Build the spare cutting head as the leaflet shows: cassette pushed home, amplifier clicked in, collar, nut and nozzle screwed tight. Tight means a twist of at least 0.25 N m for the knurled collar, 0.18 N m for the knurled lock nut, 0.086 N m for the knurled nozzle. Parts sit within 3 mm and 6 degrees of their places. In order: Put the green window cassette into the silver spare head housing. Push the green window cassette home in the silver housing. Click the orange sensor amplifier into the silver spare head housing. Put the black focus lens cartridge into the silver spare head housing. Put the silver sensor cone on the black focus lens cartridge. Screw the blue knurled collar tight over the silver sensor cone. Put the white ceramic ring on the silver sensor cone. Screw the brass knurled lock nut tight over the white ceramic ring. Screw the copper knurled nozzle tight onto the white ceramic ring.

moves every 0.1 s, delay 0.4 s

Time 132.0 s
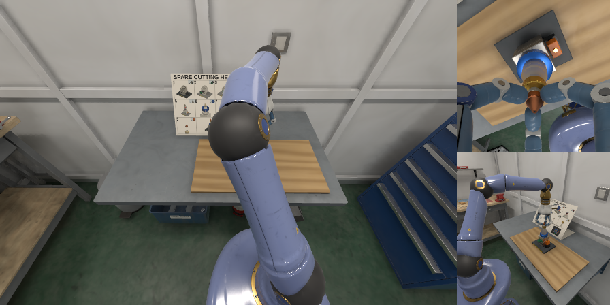C550 R524617380500600500570500428017t500484632i515509633m485508632e505550301

R500499500500444500500t500499501i501501500
R500499500500445500500m499501501
R500500500500445501500m499501500e509497499
R500500500500444501500
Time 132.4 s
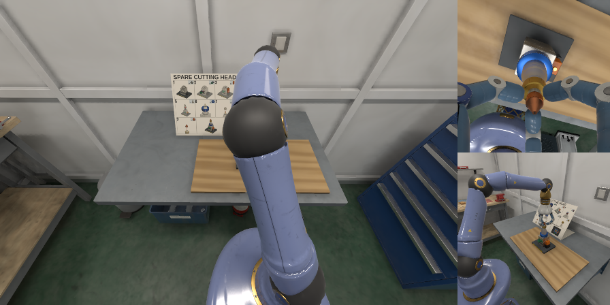C550 R525617380500600500599500515024t500480632i518510633m483509632e512547300

R500499500500444500500
R500499500500445500500
R500500500500445500500
R500499500500444500500
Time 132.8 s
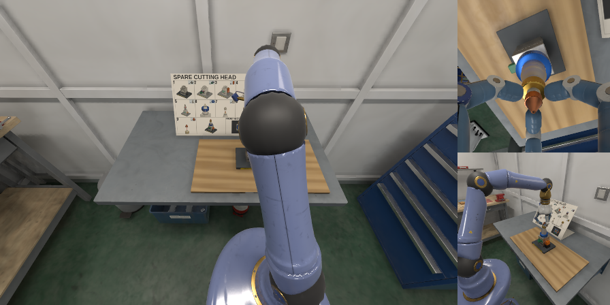C550 R525617380500600500564500577026t500479632i518510633m482510633e516546300

R500499500500445500500
R500500500500445500500
R500500500500444500500e505500500
R500499500500444500500
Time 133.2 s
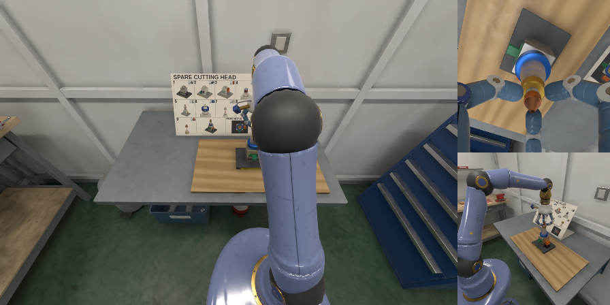C550 R525616380500600500485500599026t500479632i518510633m482510632e521544299

R500499500500445500500
R500499500500445500500
R500499500500444500500
R500499500500444500500
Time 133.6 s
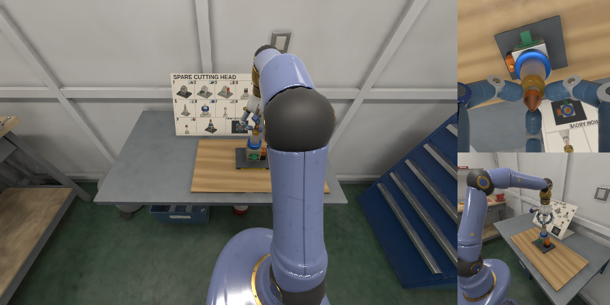C550 R525616380500600500416500555026t500479632i518510633m482510632e523544299

R500500500500445500500
R500500500500445500500
R500499500500445500500
R500499500500444500500e503499499
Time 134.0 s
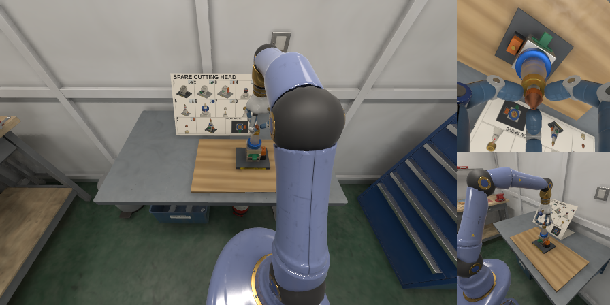C550 R525616380500600500403500475026t500479632i518510633m482510632e527543300

R500500499500448500500t500503500i497499500m502499500
R500500499500468500500t500505500i495498500m504498500
R500500500500489500500i496497500
Rt500504500i496497500m504498500
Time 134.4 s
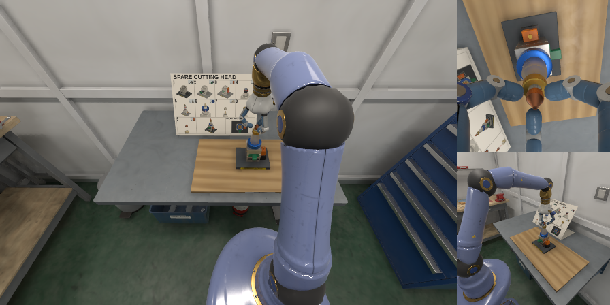C550 R525615381500600500454500411026t500479632i518510633m482510632e529543300

R500500500t500499500i499499499m501500500
Rt500500499i496498497m502498498
Rt500501498i495497496m504498497
Ri496498497m503498497
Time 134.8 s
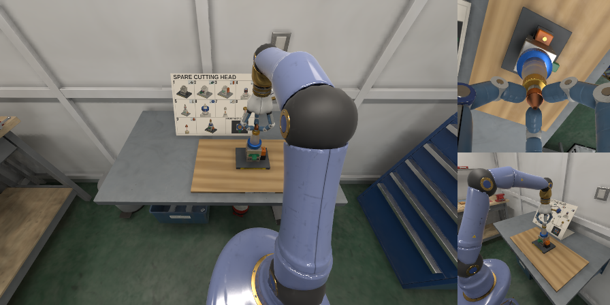C550 R525616380500600500492500400017t500485632i515509633m486508633e530543300

Ri496497497
Rt500502499i495497497m503499498
hold
Rt500502499i494497496m504498498
hold
Rm503498498
hold
R500500500500504500500t500503498i493496495m504497497
R500500500500525500500t500504497i491495494m506496496
R500500501500547500500
R500500501500557500500t500504498i492496495m506497497
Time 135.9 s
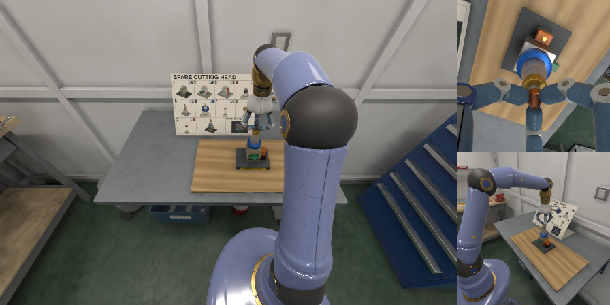C550 R525616380500600500491500400013t500485631i513508631m488507630e530543300

R499500500500559500500i491495494m507496496
R499500500500560500500
R500500500500560500500e490501500
R500501500500560500500t500505497
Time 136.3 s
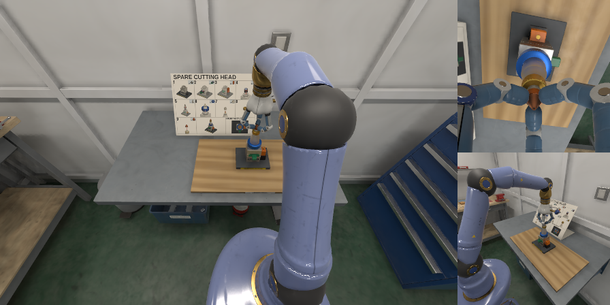C550 R525616380500600500447500415012t500486630i513507631m488507630e528543300

R500501500499560500500
R500501500499559500500i491496494
R500500500500559500500
R500500500500560500500
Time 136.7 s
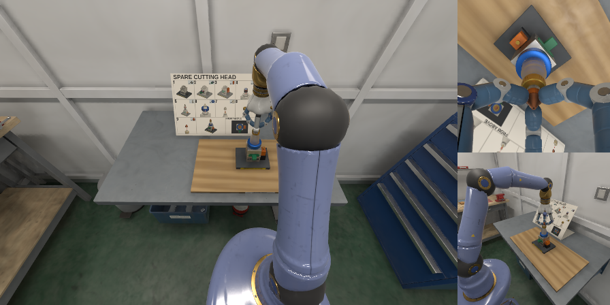C550 R525616380500600500401500489012t500485631i513507631m488506630e525543299

R500500500500560500500
R499500500500560500500
R499500500500559500500e488503501
R499500500500559500500
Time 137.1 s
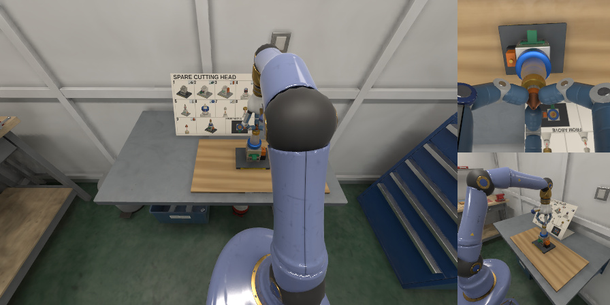C550 R525616380500600500438500578012t500485631i513507631m488506631e522544299

R499500500500560500500
R499501500500560500500
R499501500500559500500
R499501500500559500500e487504501
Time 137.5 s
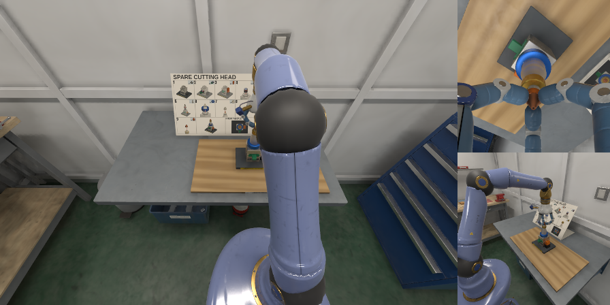C550 R525616380500600500512500599012t500485631i512507631m488506631e518545300

R499500500500560500500
R499500501500560500500
R500500501500559500500m508496494
R500500501500559500500e484508503
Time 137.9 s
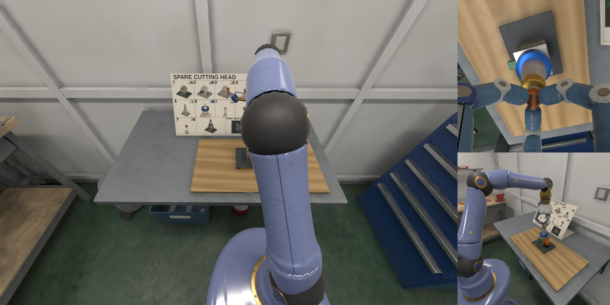C550 R525616380500600500585500553012t500486631i512507631m488506631e513546300

R500501501500560500500
R500501501500560499500
R500501501500556499500t500503498i494496496m506497496
R500501501500536500500t500501500i498499499m502499499
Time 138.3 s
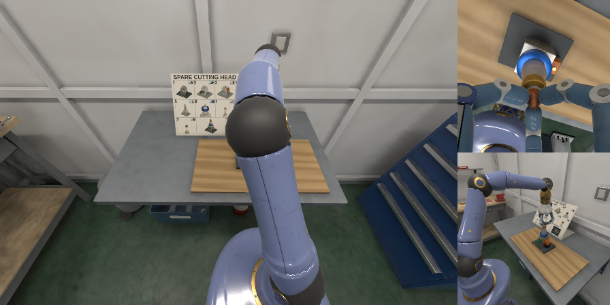C550 R525616380500600500594500466012t500486631i512508631m488507631e507549301

R500501501500511500500t500499500i501500500m499500500
R500501501500480500500t500498500i501501500m499500500
R500501501500456500500t500497500i502501500m498501500e510494498
R501501500500446500500t500497500i502501500m497501500
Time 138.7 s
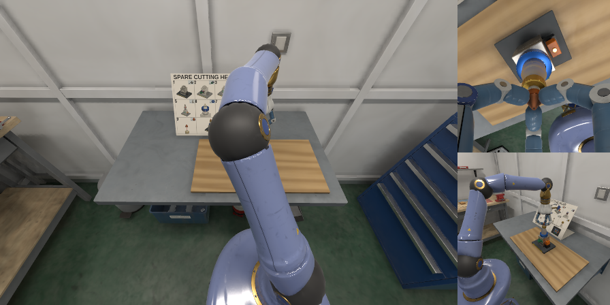C550 R525616380500600500538500408012t500486631i512508631m488507631e502552302

R501500500500444500500t500497500i503501500m497503500
R500499500500444500500
R500499500500444500500t500498501m498502501
R500500499500445500500t500498501i502501500
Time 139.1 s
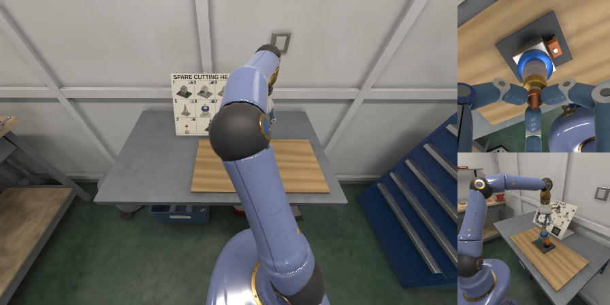C550 R525616381500600500570500428017t500484631i514509632m486507631e505550301

R500500500500445500500i502500501
R500499500500444500500t500498501m499500501e509497499
R500499500500445500500i501500501
R500500500500445500500
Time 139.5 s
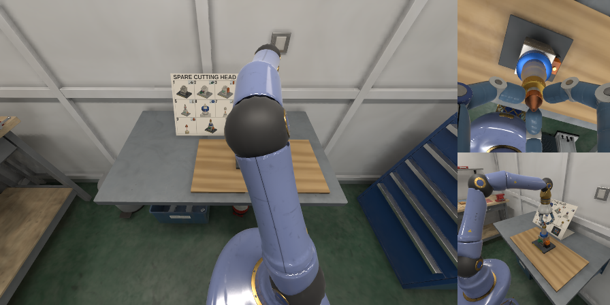C550 R525616380500600500600500504022t500481631i516510632m483510631e512547300

R501500500500444501500
R500500500500444501500
R500500500500445500500
R500499500500445500500
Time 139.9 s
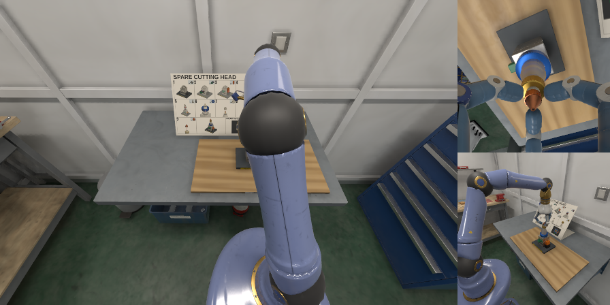C550 R525616380500600500564500577025t500479632i518510633m482510632e516545300

R500499500500445500500
R500500500500444500500e504499500
R500500500500444500500
R500500500500445500500
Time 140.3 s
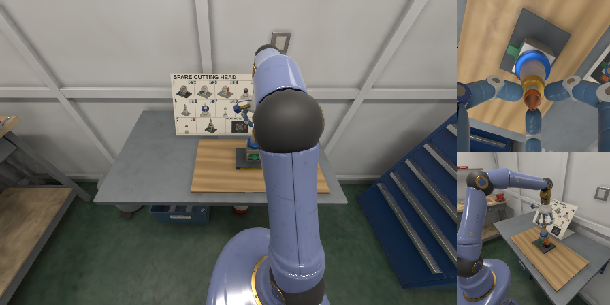C550 R525616380500600500485500599025t500479632i518510633m482510632e521544300

R501500500500445500500
R500500499500445500500
R500499500500444500500m500501500
R500499500500444500500
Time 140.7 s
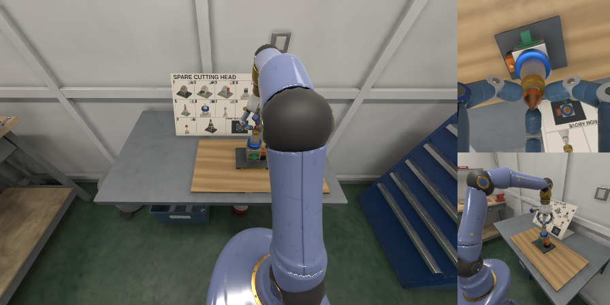C550 R525616380500600500416500555025t500479632i518510633m482510632e524544300

R500500500500445500500
R500501499500445500500
R500500500500445500500
R500500500501444500500e503500499
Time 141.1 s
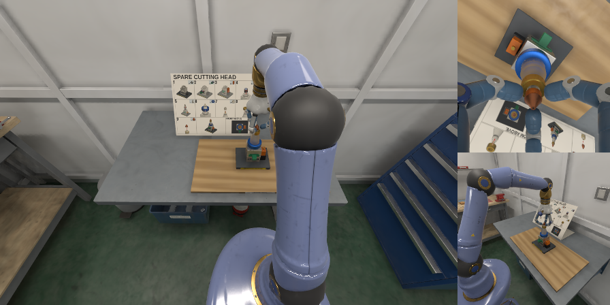C550 R525616380500600500403500474025t500479632i518510633m482510632e527543300

R500500500501448500500t500503500i498499500m502498500
R500499500500468500500t500505500i496497500m504497500
R500499500500489500500
R500500500t500504500i496497500m504498500
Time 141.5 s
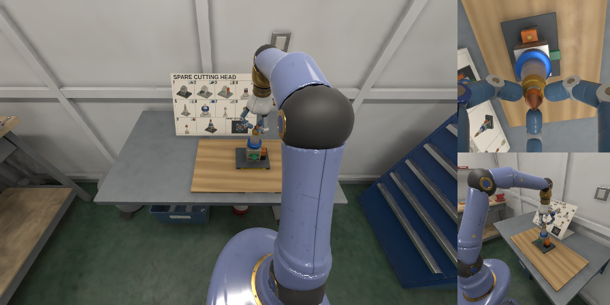C550 R525616380500600500454500411026t500479632i518510633m482511632e529543300

Rt500504500i496498500m503498500
Rt500500499i497499498m502499498
Rt500502497i494497495m505497496
Rt500502497i493496494m506496495
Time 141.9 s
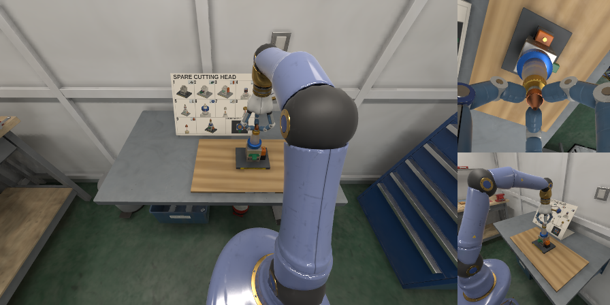C550 R525616380500600500492500400018t500483632i515508633m485508632e530543299

Rt500503498m505497496
Rt500504499i492496496m506497497
Rt500505498i491495495m507496496
Ri490495494m509496495
Rt500505497i490494493m509495494
R500500500500504500500
R500500500500525500500
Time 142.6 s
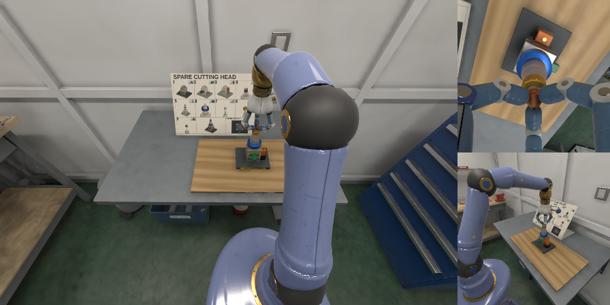C550 R525616380500600500491500400012t500486631i513507632m488507631e530543300

R500500501500547500500t500504498i491495494m507496495
R500500501500557500500t500503498i492496495m506496496
R500500501500559500500t500504498i491496494m507496495
R500500500500560500500t500505497i490495493m508495494
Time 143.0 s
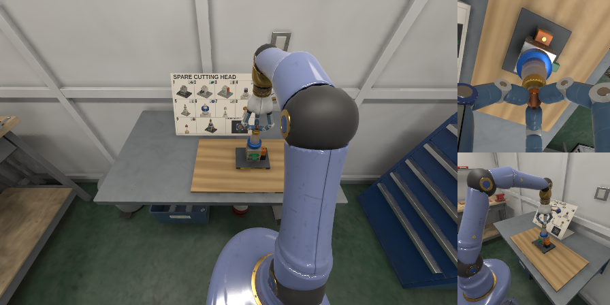C550 R525616380500600500476500403012t500486631i513507632m488507631e530543299

R500500500500560501500i489495493
R500500500500560501500e490501501
R499500500499559500500
R499500500499559500500
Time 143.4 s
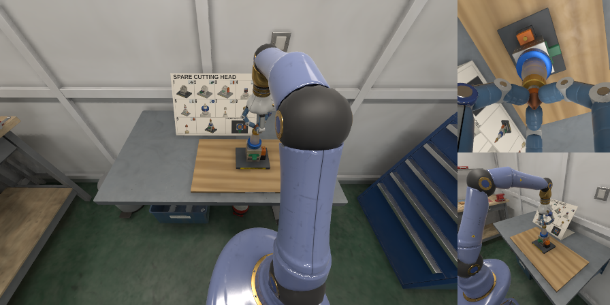C550 R525616380500600500406500467012t500486631i513506632m488507631e527543299

R500501500500560500500
R500501500500560500500
R500501500500560500500
R499501500500559500500
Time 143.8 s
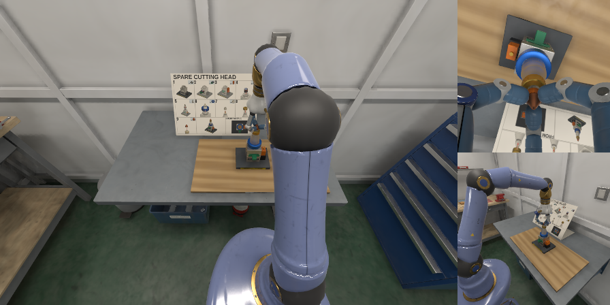C550 R525616380500600500410500543012t500486631i513506632m488507631e524544299

R499501500500559500500
R499501500500560501500e488503501
R499501500500560501500
R499501500500559500500
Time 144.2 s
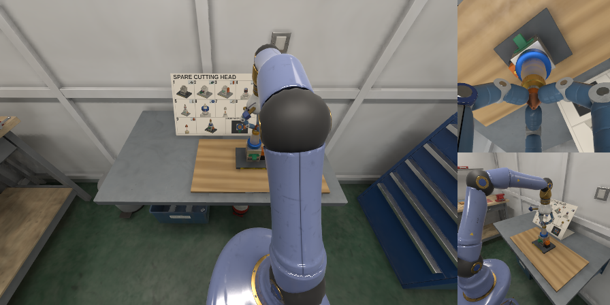C550 R525616380500600500478500598012t500486631i513506632m488507631e521544299

R499501500500559500500
R499501500500560500500
R499501500500560500500
R499501501499559500500e484507503
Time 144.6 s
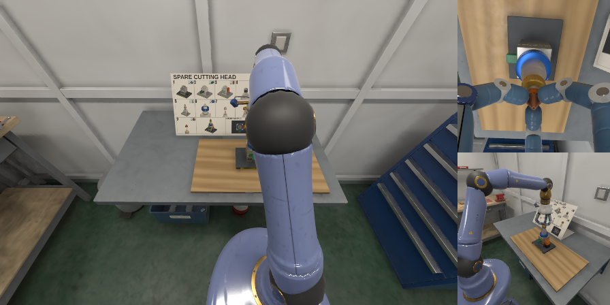C550 R525616380500600500571500570012t500486631i513506632m488507631e516545300

R499501501499559500500
R499501501500560500500
R500501501500560500500
R500501501500559500500e482510504
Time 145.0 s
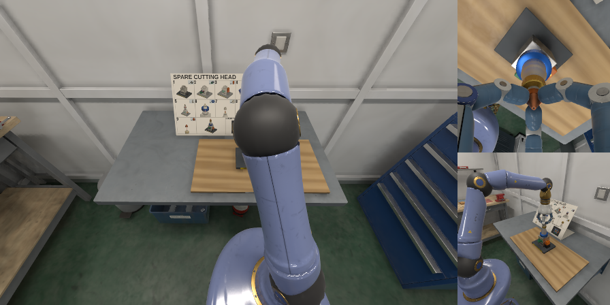C550 R525616380500600500599500488012t500486631i512507632m488507631e511547300

R500501501500555499500t500504498i492496495m507495496
R499501501500536499500t500501499i497498498m503498498
R499501501500511500500t500499500i501500500m499500500
R500501501500480500500t500498500i501500500m499500500
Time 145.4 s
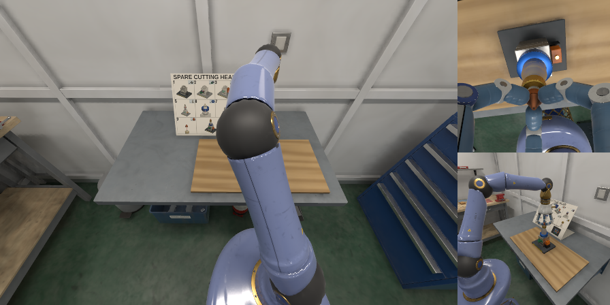C550 R525616380499600500562501421012t500486631i512507632m488507631e504551302

R500501500500454500500t500497500i501501500m498501500
R500501500500443500500t500497500i502501499m498501500
R501501500500442500500t500496500i503502499m497503500
R500500500500442500500m497502500
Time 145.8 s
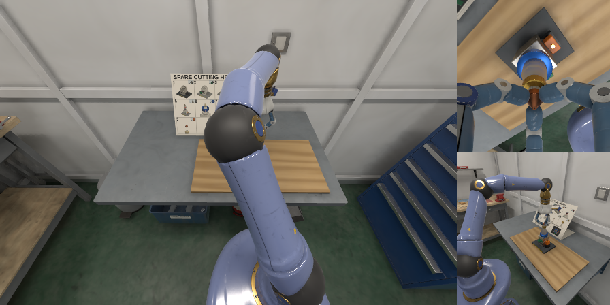C550 R525616380500600500546500411014t500485631i514508633m487508632e502552302

R500499500500442500500i502501500m497502500
R500499500500441500500e511496499
R500500500500441500500t500499501i501501501
R500500500500442500500m500500501
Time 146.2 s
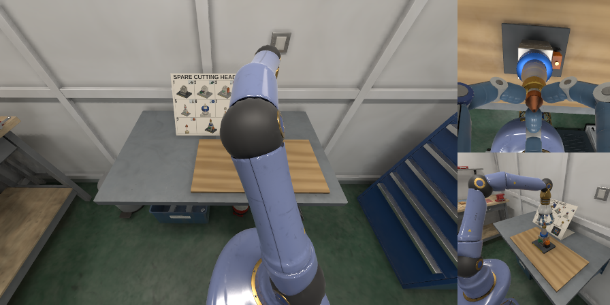C550 R525616380500600500599500488022t500481631i517510632m484510632e510548300

R501499500500442500500m500500501
R501500500500442500500t500499501
R500500500500442500500
R500500500500442500500
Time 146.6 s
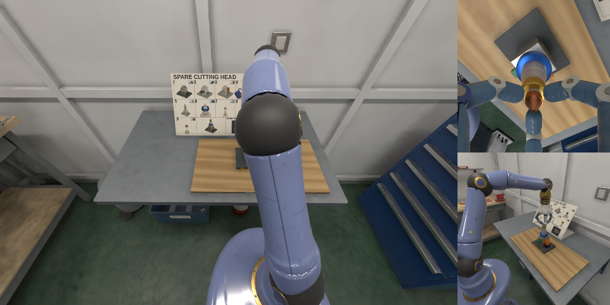C550 R525616380500600500579500561025t500480632i518510632m482510632e515546300

R500500500500442500500
R500500500500442500500e505499500
R500499500500446500500t500503500i498498500m503498500
R499499500500466500500t500505500i496497500m504497500
